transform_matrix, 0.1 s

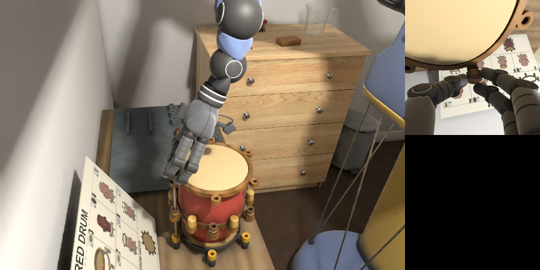R 822 103 274, 48 17 -86, 3 98 21, 14, tips 0 -19 176, 15 22 178, -15 12 177. Base. Camera 889 672 782, -19 -79 -58, -98 21 3
matrix: -0.876 0.030 0.481 0.822 0.129 0.976 0.174 0.103 -0.464 0.215 -0.859 0.274; gripper: 0.014; thumb: 0.000 -0.019 0.176; index: 0.015 0.022 0.178; middle: -0.015 0.012 0.177
base: 0.000 0.000 0.000

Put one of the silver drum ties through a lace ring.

matrix: -0.880 0.032 0.473 0.822 0.131 0.975 0.178 0.103 -0.456 0.219 -0.863 0.272; gripper: 0.000; thumb: 0.000 -0.006 0.171; index: 0.015 0.004 0.171; middle: -0.015 0.008 0.174
